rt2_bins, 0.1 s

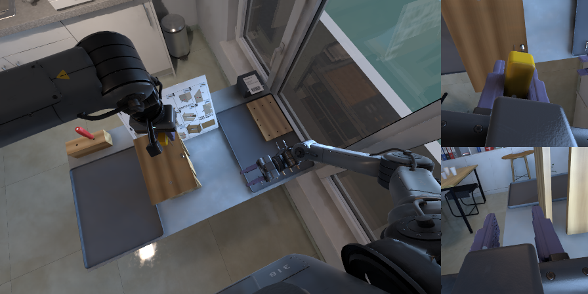R 286 -169 201, 0 100 0, 100 0 0, 43. L 460 37 468, 0 0 -100, -35 -94 0, 26. Base. Camera 208 -22 963, 30 -13 -95, -40 -92 0

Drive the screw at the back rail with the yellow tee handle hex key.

0 128 128 128 128 128 128 139 128 128 128 128 128 128 255 121 124 128
